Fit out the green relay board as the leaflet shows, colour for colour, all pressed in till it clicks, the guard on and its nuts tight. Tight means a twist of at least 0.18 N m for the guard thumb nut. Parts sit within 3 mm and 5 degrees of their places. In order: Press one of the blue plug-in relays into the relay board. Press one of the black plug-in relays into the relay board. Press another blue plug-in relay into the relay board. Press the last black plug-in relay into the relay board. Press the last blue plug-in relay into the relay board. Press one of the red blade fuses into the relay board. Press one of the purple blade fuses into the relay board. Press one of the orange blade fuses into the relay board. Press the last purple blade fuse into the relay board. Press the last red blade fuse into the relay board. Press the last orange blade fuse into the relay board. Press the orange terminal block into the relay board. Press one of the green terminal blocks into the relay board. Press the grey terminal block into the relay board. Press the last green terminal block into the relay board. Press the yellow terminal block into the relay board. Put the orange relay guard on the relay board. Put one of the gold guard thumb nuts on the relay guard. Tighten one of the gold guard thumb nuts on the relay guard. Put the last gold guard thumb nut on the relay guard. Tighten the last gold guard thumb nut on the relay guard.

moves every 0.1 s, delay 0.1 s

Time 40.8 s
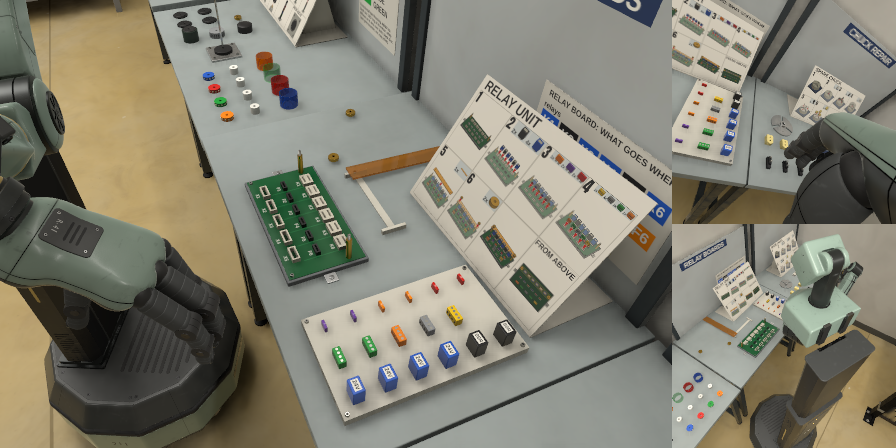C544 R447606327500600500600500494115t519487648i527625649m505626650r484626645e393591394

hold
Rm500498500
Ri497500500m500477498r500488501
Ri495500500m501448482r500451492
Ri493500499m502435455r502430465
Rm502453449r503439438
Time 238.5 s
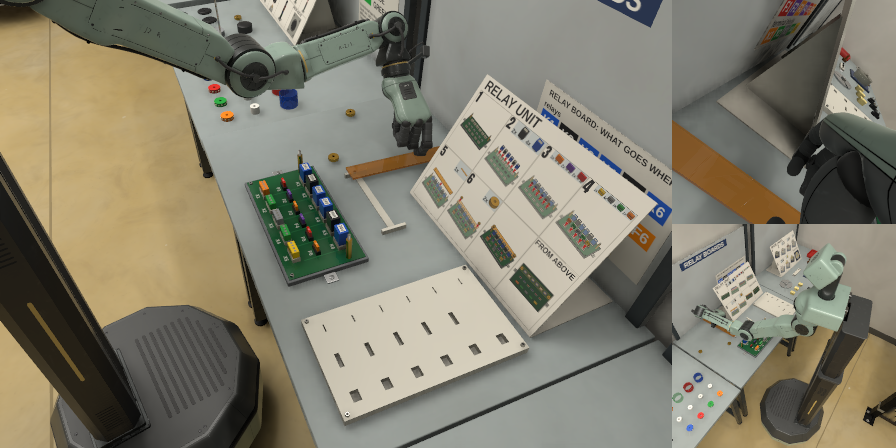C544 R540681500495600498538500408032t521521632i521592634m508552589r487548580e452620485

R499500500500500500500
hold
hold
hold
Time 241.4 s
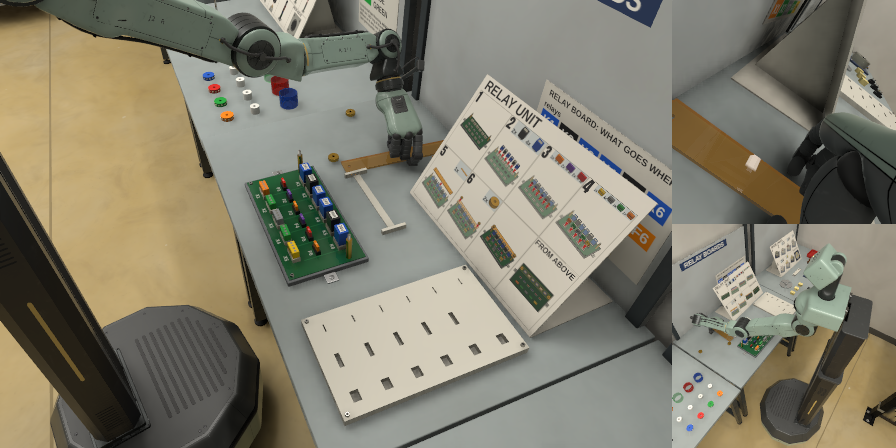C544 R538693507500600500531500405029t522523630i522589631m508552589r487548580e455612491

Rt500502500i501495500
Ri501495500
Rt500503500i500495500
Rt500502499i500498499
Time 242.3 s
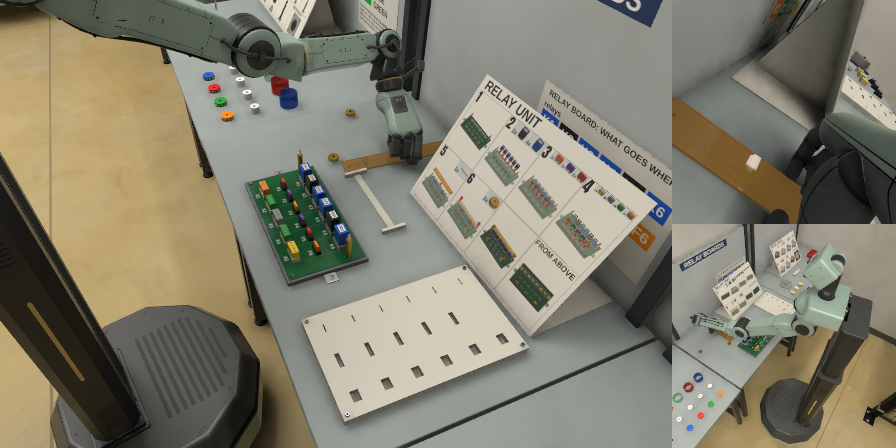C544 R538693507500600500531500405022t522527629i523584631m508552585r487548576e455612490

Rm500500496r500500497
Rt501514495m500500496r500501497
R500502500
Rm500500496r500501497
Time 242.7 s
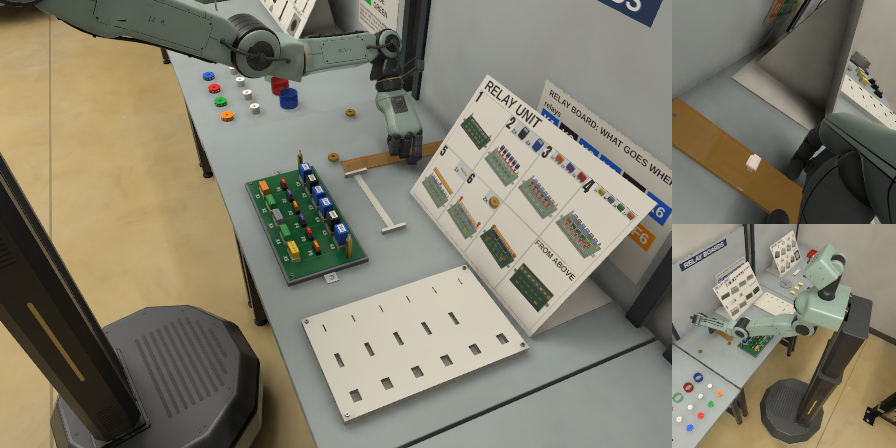C544 R538693507500600500531500405022t522527629i522584631m508552581r487549573e455613490

hold
Rm500501497r500501497
R500500500
R500498500
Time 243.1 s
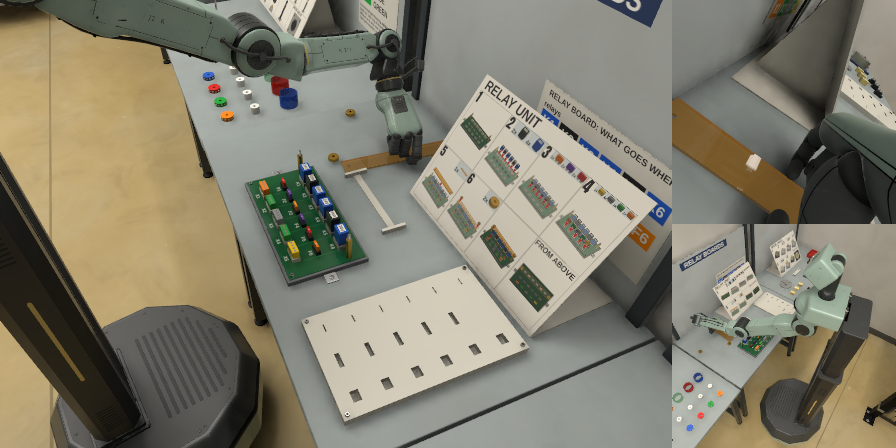C544 R538693507500600500531500405022t522527629i522584631m508553577r487550569e455612491

R500496500m500501499r500501499
R500495500
R500494500
R499492500
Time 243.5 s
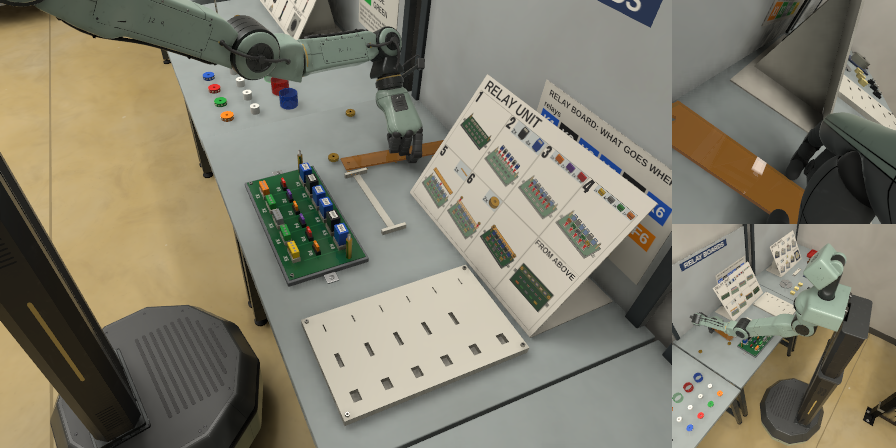C544 R538692507500600500531500405023t522527629i522584631m508554576r487551568e454614490

R498486498500498500500
R497482496500496500500
R494482493500494500500
R491486490500492500500
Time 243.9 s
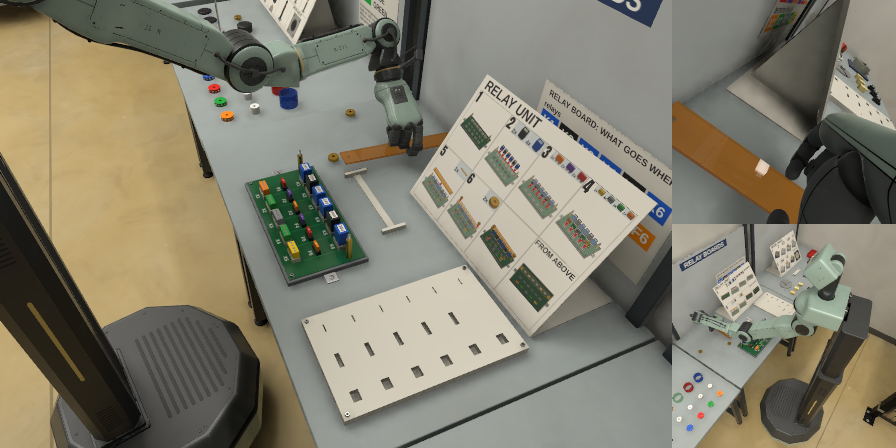C544 R537685506500600500535500406023t522527629i522584631m508554575r487551567e451619488

R490489488499490500500
R489489487499489500500
R487489485500487500500
R485489483500486500500
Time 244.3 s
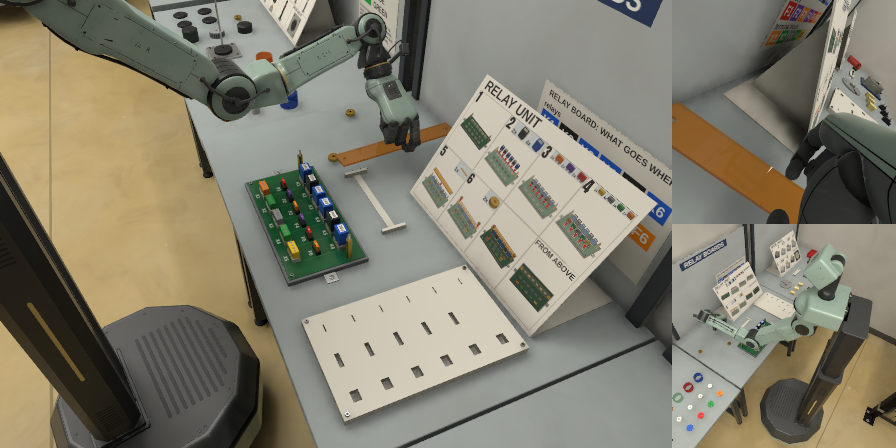C544 R532680501500600500550500413023t522527629i522584631m508554575r487551567e442631481

R483489481500484500500
R482489480500482500500
R481491479499482501500
R481491478499482501500
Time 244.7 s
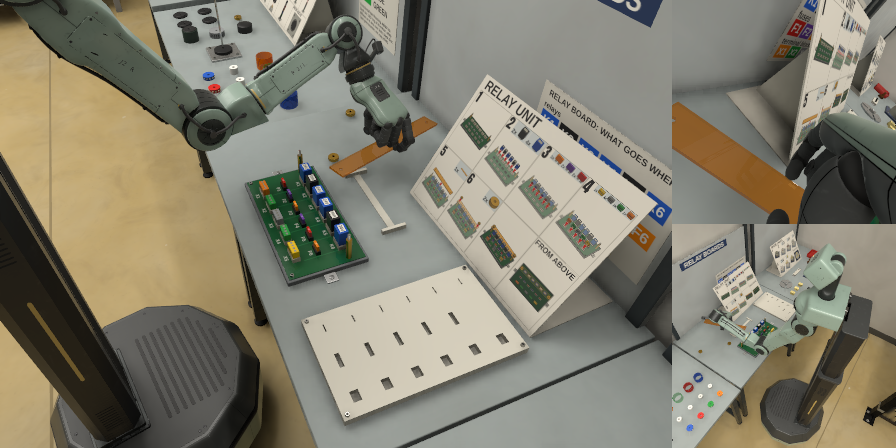C544 R525674492501600500570500429023t522527629i522584631m508554575r487551567e430643472

R482492479500482500500
R482492479500482500500
R481493479500482500500
R481493479500482500500
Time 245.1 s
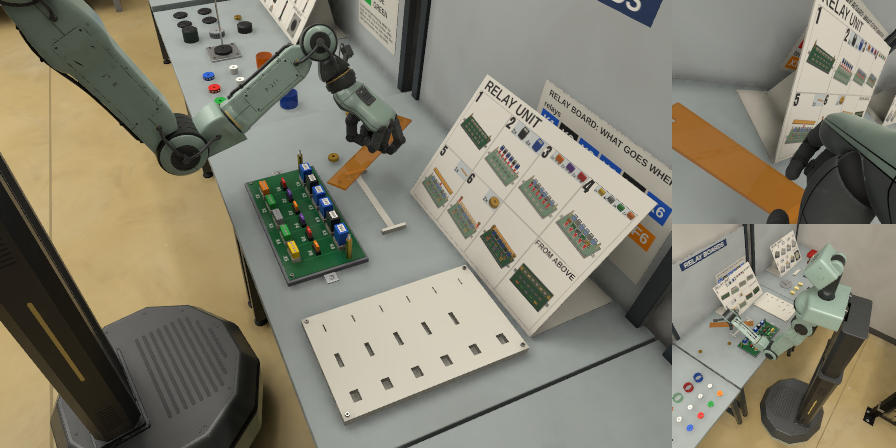C544 R516671483500600500587500451023t522527629i522584631m508554575r487551567e419650462

R482494479500482500500
R482494479500482501500
R481494479500482501500
R482495479500482500500
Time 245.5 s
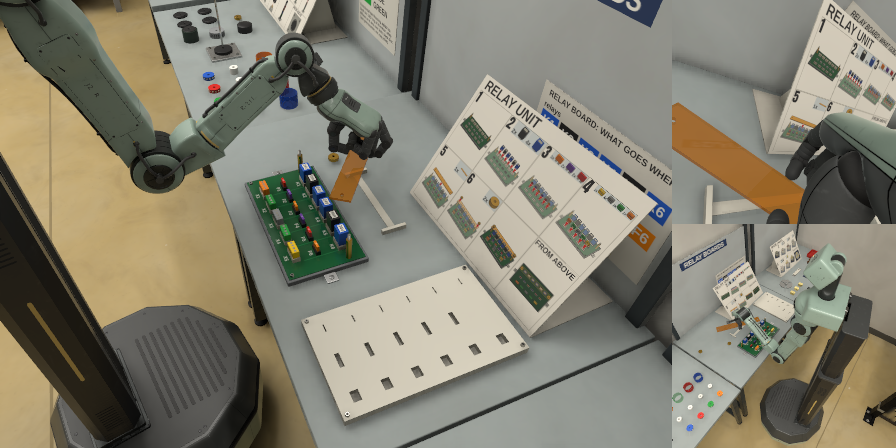C544 R508668474500600500598500478023t522527629i522584631m508554575r487551567e408655453

R482496479500482500500
R481496479500482501500
R481497479500482501500
R482498479500482500500
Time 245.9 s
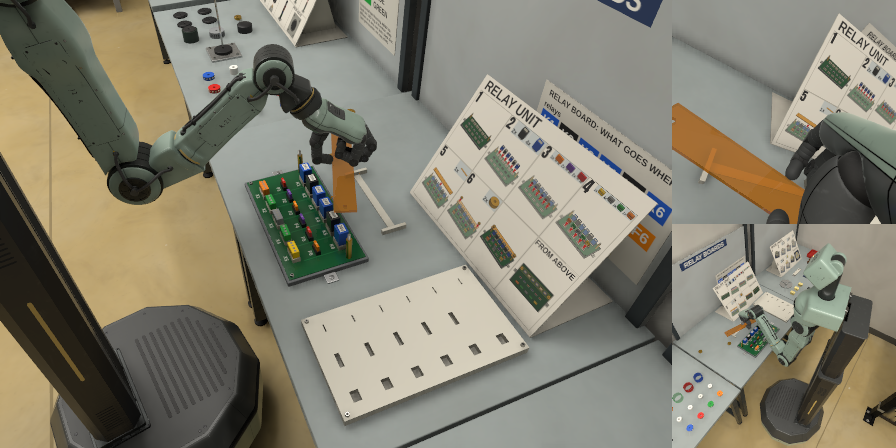C544 R500666466500600500600500503023t522527629i522584631m508554575r487551567e400657448

R483501480500483500500
R484503481500484501500
R487507486500488501500
R491511491500492500500
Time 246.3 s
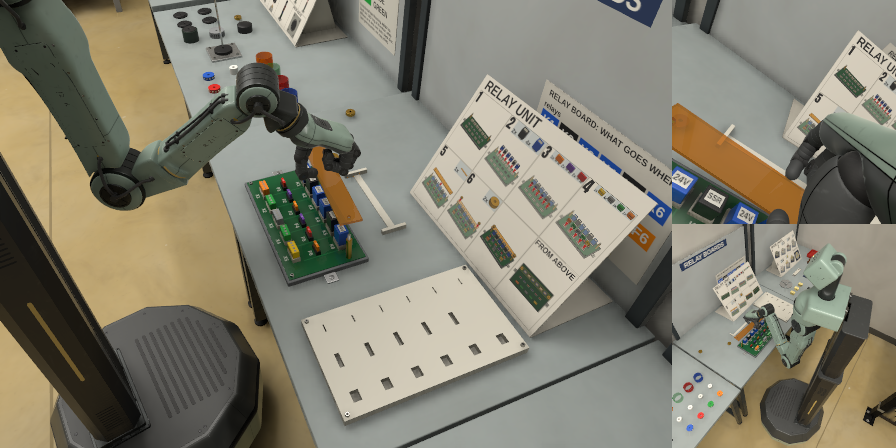C544 R492667456501600500595499532023t522527629i522584631m508554575r487551567e394657444

R495510495
R499504498499499501500
hold
Rt500514495
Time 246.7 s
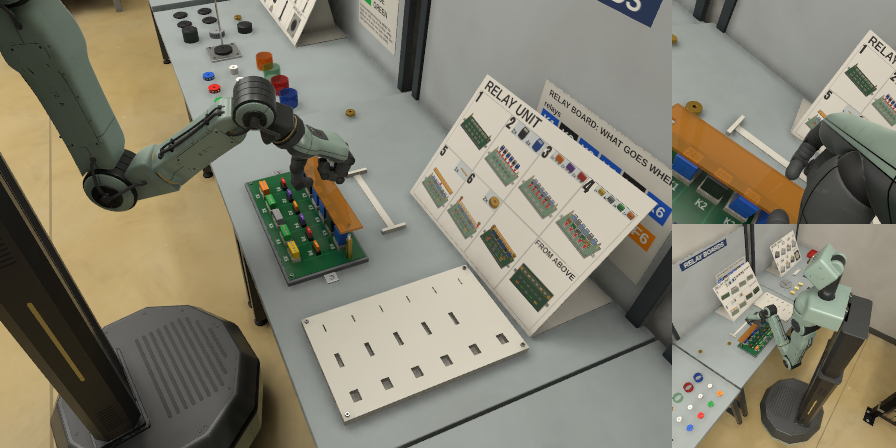C544 R490670454500600500593500537023t522527629i522584631m508554575r487551567e391658444

hold
R499503500503500501500
R499507500506499502500i503485493
R500506500
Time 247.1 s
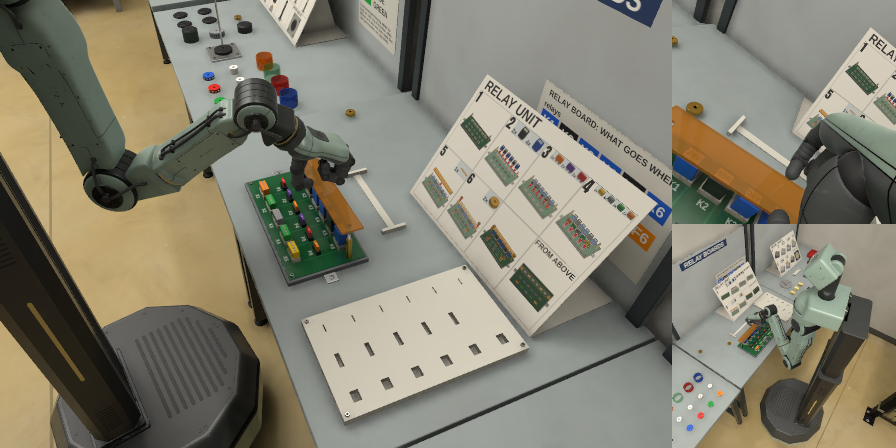C544 R490671454499600503593500537023t522527629i522584631m508554575r487551567e391658444

R500502500
hold
hold
R500500500501501500500
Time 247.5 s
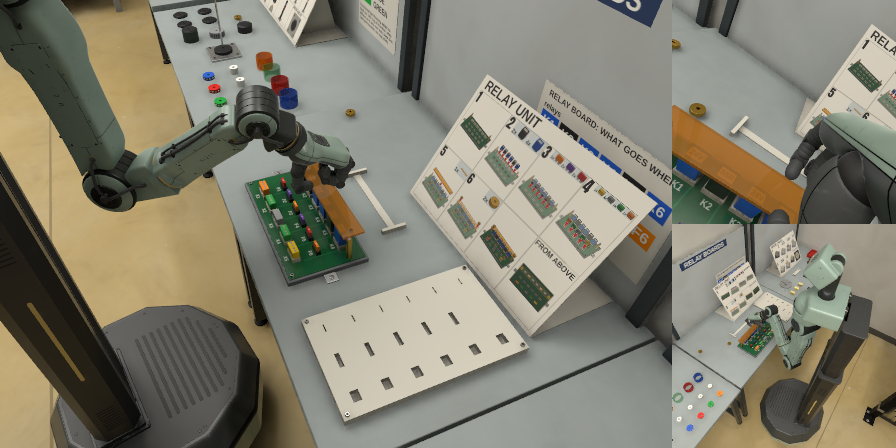C544 R490672454498600505593500538023t522527629i523584631m508554575r487551567e390658444

R500501500502502501500
hold
R499499501500501500500
hold
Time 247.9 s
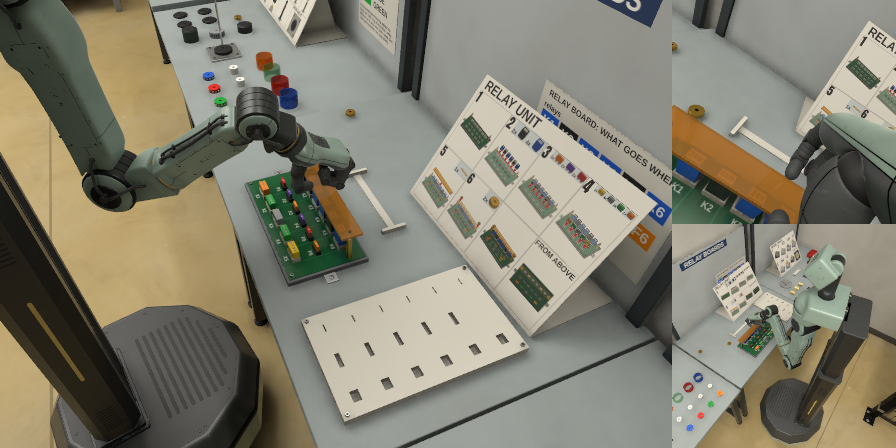C544 R489672454497600507593500536023t522527629i523584631m508554575r487551567e390658444

R500500500
hold
R500501500
R500502500
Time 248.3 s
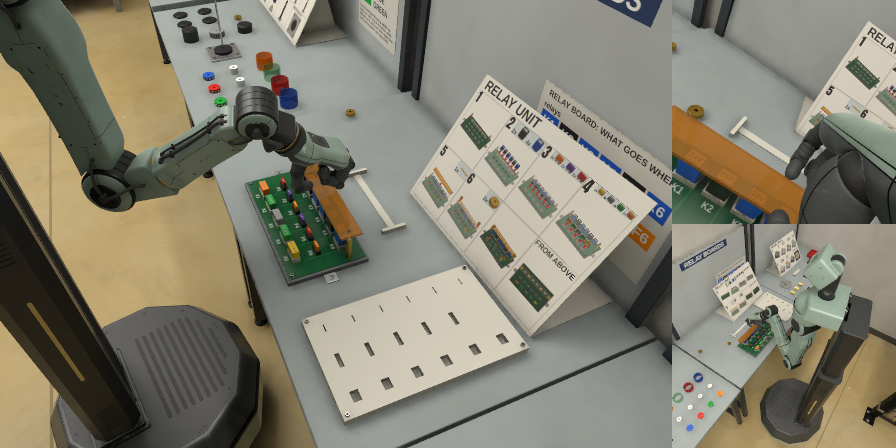C544 R489672455498600506593500536023t522527629i523584631m508554575r487551567e390658444

R500504500
R500505500
R499506500
R500506500
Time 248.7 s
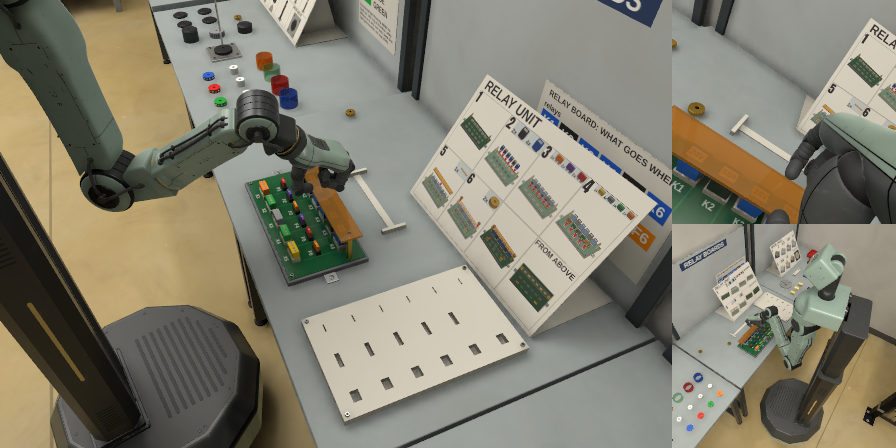C544 R489674455497600506593500536023t522527629i523584631m508554575r487551567e389658444

R500506500
R500506500
hold
R500501500
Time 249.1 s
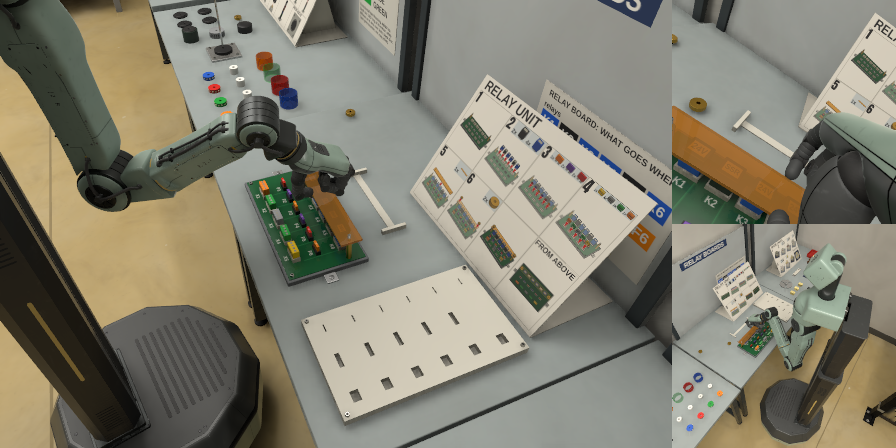C544 R489677455498600506593500536023t522527629i523584631m508554575r487551567e388658444

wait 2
Rt501507498i501492498
Rt500501500i500499500
Rt500499500i500501500
hold
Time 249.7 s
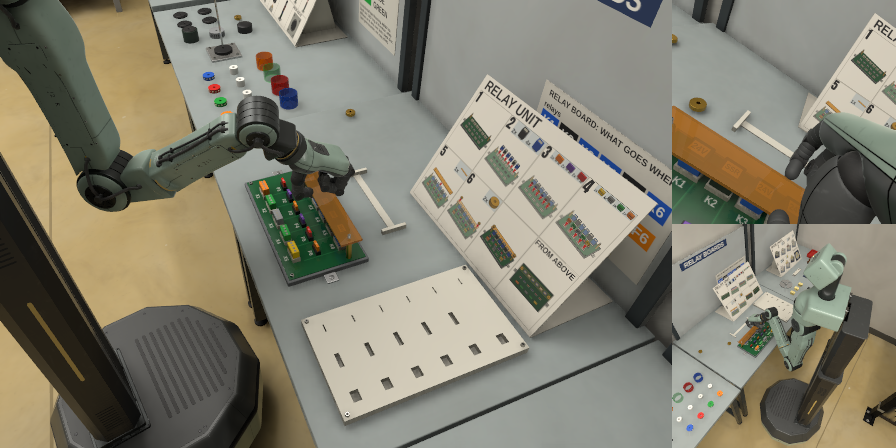C544 R489677455498600506593500536023t522527630i523584631m508554575r487551567e388658444

Rt500498500i500502500
Rt500498500i500502500
Rt499495502i499505500m500500501r500500501
Rt497494505i498507505m500499506r500498506
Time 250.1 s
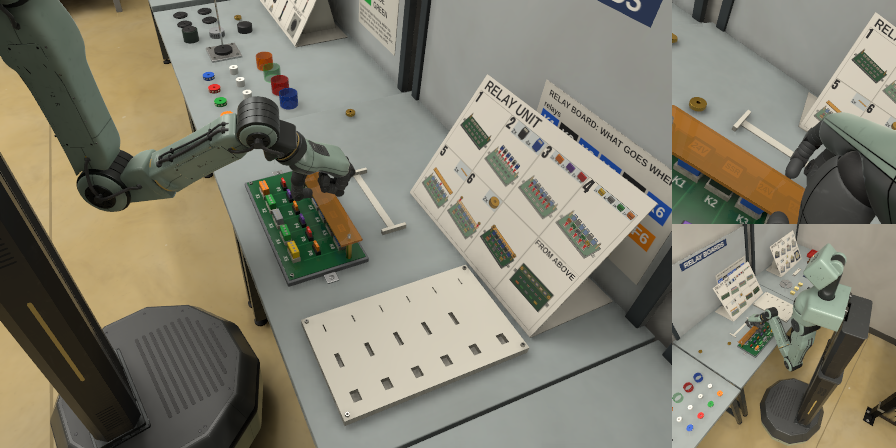C544 R489677455498600506593500536026t522525630i523586631m508554575r487551567e388658444

Rt499495504m500499507r500499506
Rt499498502i499503503m500500507r500499506
R500497500m500500507r500499506
R500490500m500499506r500499505
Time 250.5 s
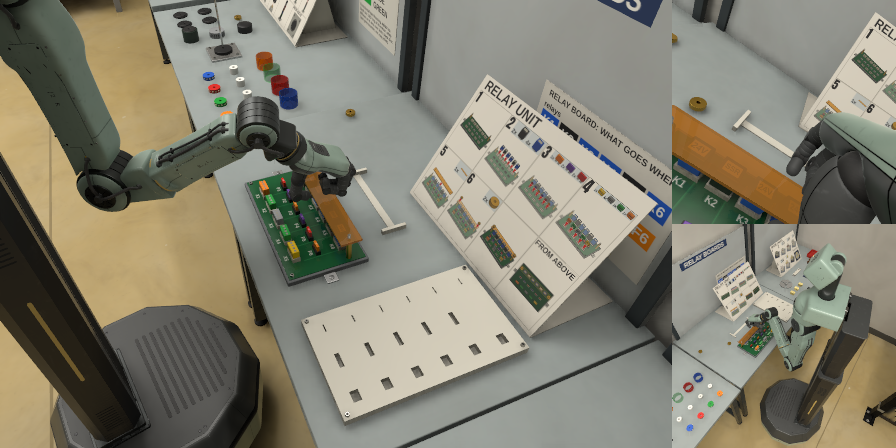C544 R489677455497600506593500536035t520519634i521592635m508553583r487550574e388658444

R500485500t501500500m500499505r500499504
R500482500t501500500
R500486500
Rr500500501
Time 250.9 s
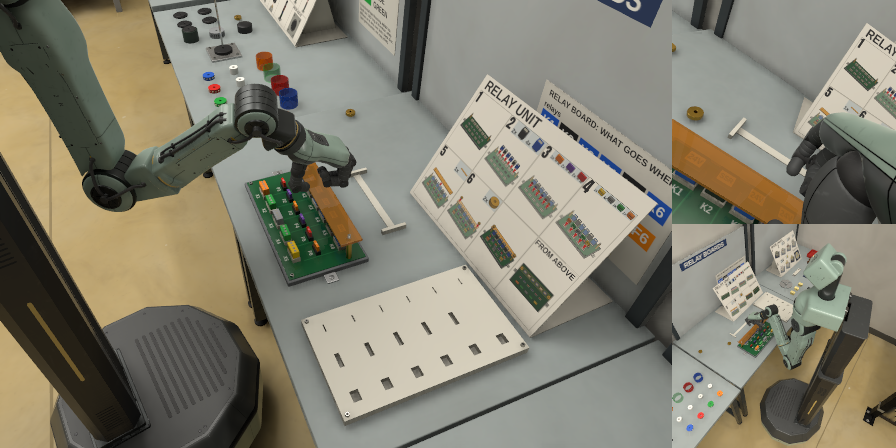C544 R489670455498600506593500536034t521520634i521592635m508552589r487549579e390658444

R500499500
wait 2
Rt500499501i500502502m500500501
Rt501494507i500509509m499501514
Rt501483514i503521514m498517541
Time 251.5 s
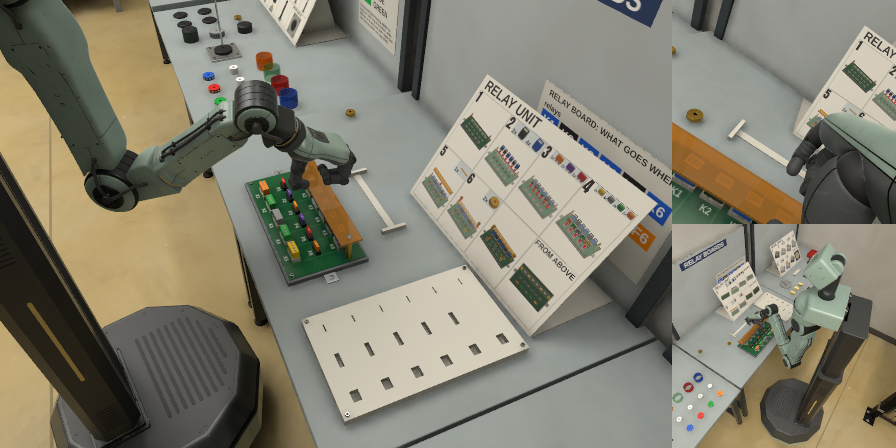C544 R489670455498600506593500536035t521519634i521594636m508552590r487549580e391658444

Rt498474513i506527511m499544555
Rt498475506i507518505m501569543
Rt500484500i507507501m502550521
Rt500493499i504504500m501531503
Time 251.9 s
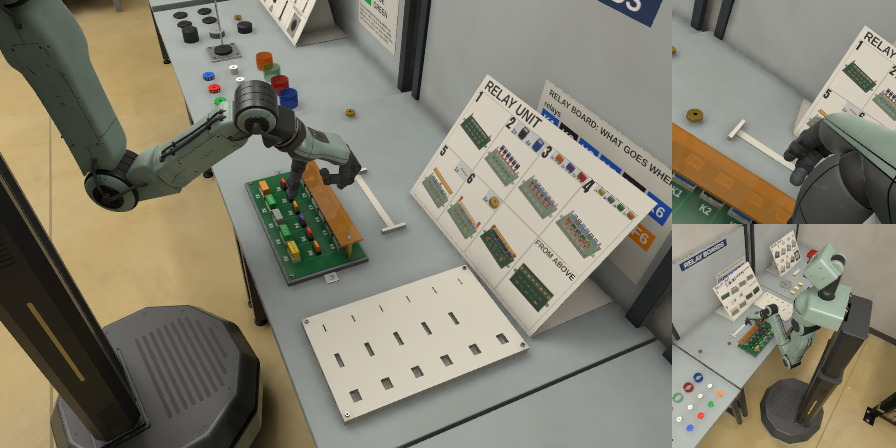C544 R489670455498600506593500536103t520491648i527622650m507606650r487549580e391658444

Rm500512499
hold
hold
hold
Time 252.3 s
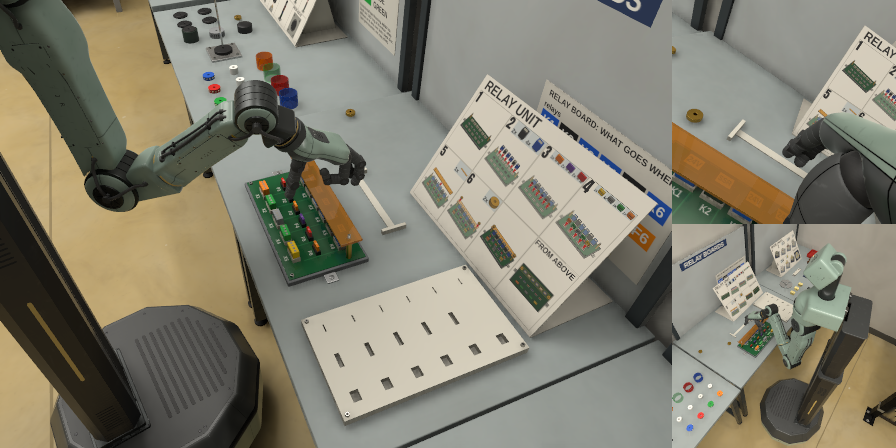C544 R489670455498600506593500536115t520487647i530625649m508625650r487549580e391658444

R500491504t500503501i500494501m500495500
R501484510499501500500t500507501i500491501m500492500
R504483523t500510501i500489500m500489500
R506487537t500511500i501490499m500489500
